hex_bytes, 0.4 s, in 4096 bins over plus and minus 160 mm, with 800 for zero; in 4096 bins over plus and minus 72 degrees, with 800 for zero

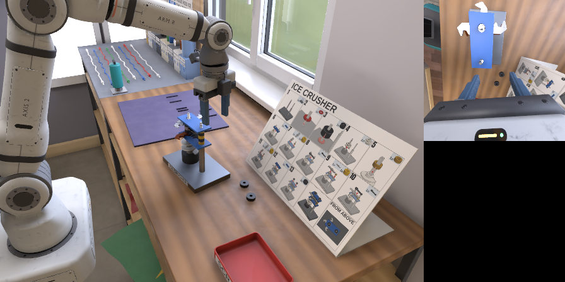R 9 428 792, 2 100 0, 73 -1 69, 63. Camera 643, 0 54 84, 100 0 0

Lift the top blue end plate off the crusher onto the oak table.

AE77117D48068048DB6D2
